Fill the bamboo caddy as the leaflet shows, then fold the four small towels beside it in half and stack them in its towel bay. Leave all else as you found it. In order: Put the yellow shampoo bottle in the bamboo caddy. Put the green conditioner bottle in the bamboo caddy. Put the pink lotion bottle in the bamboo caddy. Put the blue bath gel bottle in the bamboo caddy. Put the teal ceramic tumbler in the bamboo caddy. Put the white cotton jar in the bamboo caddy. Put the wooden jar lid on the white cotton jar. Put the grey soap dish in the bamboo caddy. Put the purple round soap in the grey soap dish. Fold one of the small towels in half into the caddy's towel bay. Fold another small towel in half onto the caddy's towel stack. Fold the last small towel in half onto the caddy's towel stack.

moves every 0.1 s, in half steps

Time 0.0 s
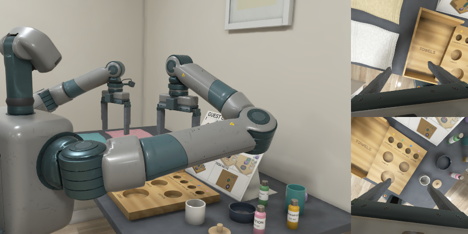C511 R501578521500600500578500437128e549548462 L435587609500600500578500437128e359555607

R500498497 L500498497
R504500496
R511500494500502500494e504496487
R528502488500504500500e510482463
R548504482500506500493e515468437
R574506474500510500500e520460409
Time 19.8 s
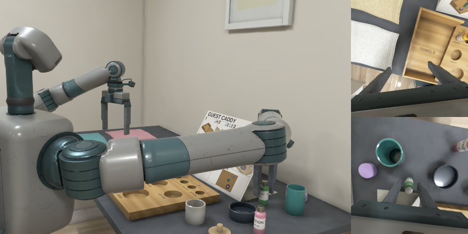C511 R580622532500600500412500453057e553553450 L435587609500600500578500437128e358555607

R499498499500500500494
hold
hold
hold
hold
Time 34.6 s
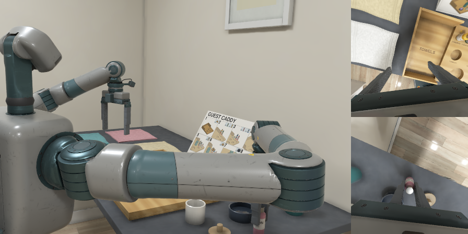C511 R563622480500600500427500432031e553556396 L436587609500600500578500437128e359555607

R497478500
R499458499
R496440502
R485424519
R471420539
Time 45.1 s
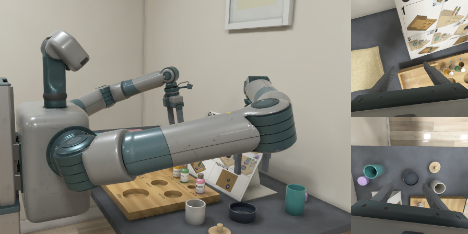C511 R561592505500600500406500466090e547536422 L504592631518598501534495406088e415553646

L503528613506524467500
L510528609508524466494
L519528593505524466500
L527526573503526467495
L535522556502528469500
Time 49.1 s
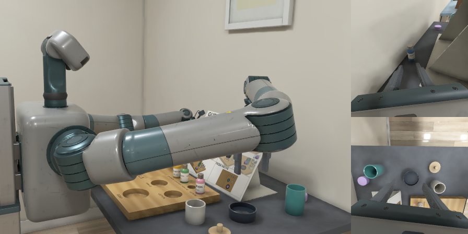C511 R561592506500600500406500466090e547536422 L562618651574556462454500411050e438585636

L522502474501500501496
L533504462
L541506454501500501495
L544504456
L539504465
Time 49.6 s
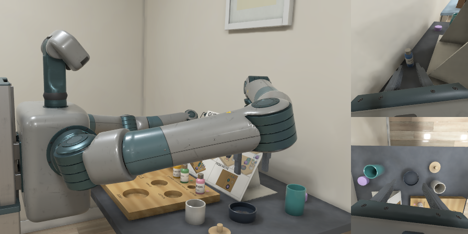C511 R561592505500600500406500466090e547536422 L569619644573556462454500411045e443585633

L529502475
L518500484
hold
L503496497
hold
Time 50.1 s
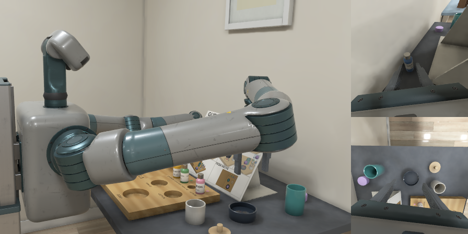C511 R561592505500600500406500466090e547536422 L574620641573556462454500411045e447585630

hold
hold
hold
L501496496
L504496496
L508496494
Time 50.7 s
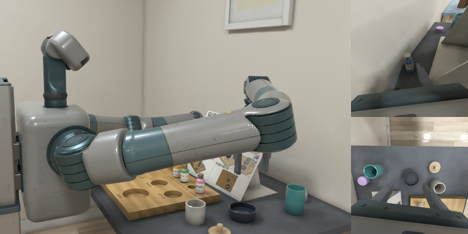C511 R561592505500600500406500466090e547536422 L574620641573556462454500411045e448585630

L511498494499500499500
L511498494
L511498491
L510496493
L511496491
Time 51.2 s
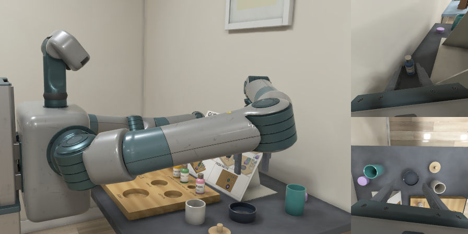C511 R561592505500600500406500466090e547536422 L577620640574556462454500411045e451585628

L511496491
L511498491
L510498490
L508498491
L506498494
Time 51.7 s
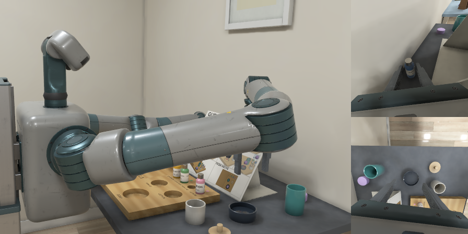C511 R561592505500600500406500466090e547536422 L580620639574556462454500411045e454584625

hold
hold
hold
L501496496
L503496494
hold
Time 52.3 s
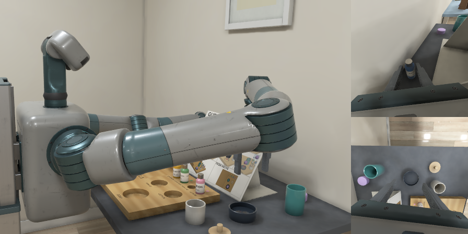C511 R561592505500600500406500466090e547536422 L581620639574556462454500411045e455583624

hold
L498496496
L498496496500500500493
hold
L497498497500500500493
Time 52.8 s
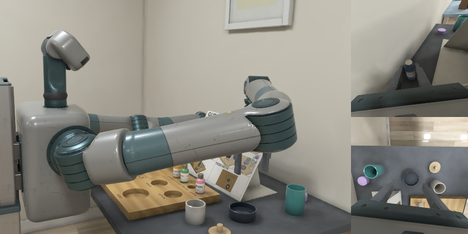C511 R561592505500600500406500466090e547536422 L581620638574556462454500411031e456583624

hold
L496498499500500500493
hold
L497498497500500500493
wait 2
L490494502
L483490506
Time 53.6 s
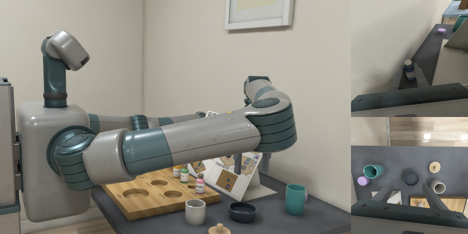C511 R561592505500600500406500466090e547536422 L581620638574556461454500411031e456583624

L468484516
L453478527e463494531
L433476544
L420476559
L410476566
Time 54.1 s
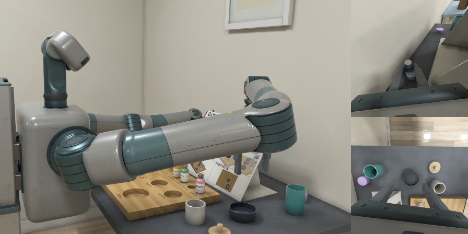C511 R561592505500600500406500466090e547536422 L573617644574556462454500411031e446583631

L407476566
L403476562500504500500
L400474556500508500500
L397470551500510500500e440484528
L394468542500512500500
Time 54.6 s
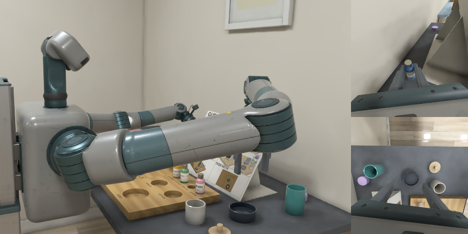C511 R561592506500600500406500466090e547536422 L554612657573556460452500412031e432582640

L390464531500514500500
L389460516500516500500
L388458496500518500500
L391454479500522500500
L392454463500524500500
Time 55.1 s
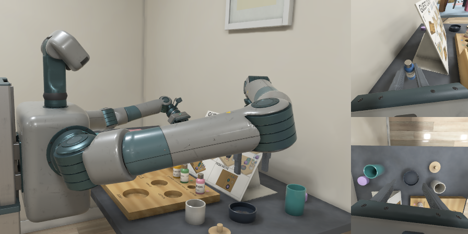C511 R561592506500600500406500466090e547536422 L530604662568556453443500418031e415580646

L394454455499526501500e430484516
L395454448499526501500
L398454442499526501500
L408458429500526500500
L420464416500526500500
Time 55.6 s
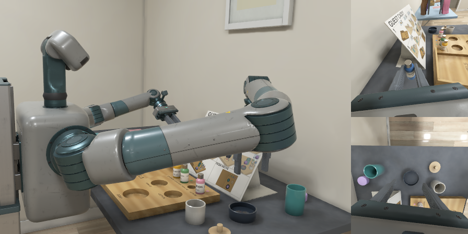C511 R561592506500600500406500466090e547536422 L511596653560556443431500428031e398578649

L439472398500524500500
L455478388497522500500
L467482381497522500500e475500501
L471484379497520500500
L473486378500520500500
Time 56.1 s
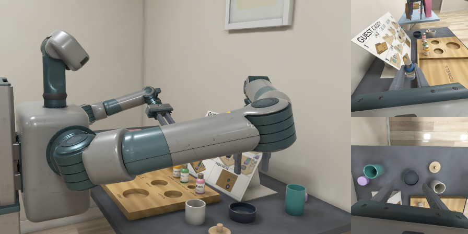C511 R561592506500600500406500466090e547536422 L499591630549556433419500441031e389577650

L473486378500520500500
L477486376500520500500
L483486379499518501500
L497488378499514501500
L511492381499510499500e534504499
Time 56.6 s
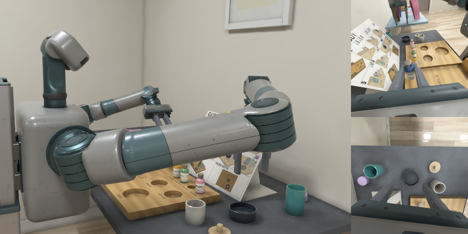C511 R561592506500600500406500466090e547536422 L495589606540557428413499451031e388578649

L528496383499506499500
L539498389
L545498391
L549500393
L551500391e578506491
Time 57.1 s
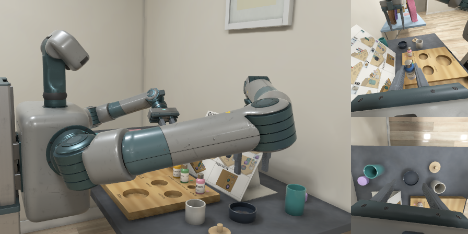C511 R561592506500600500406500466090e547536422 L502589583538556426411499454031e399580649

L551498391
L551498394
L551500394
L548510397
L546524403
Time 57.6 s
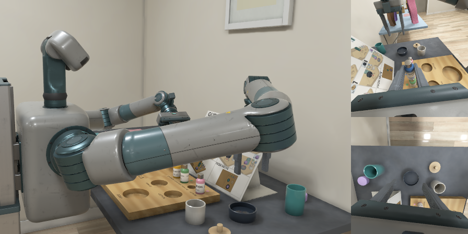C511 R561592505500600500406500466090e547536422 L513590561538556426411499454031e416581645

L533554424e557526477
L523578450e529536484
L511588474
L501578490
L497558497
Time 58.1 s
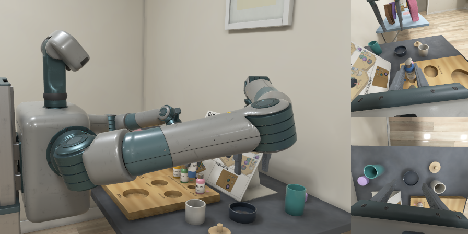C511 R561592505500600500406500466090e547536422 L518604551538556426411499454031e422588642

L497538500
L499522499
hold
hold
hold
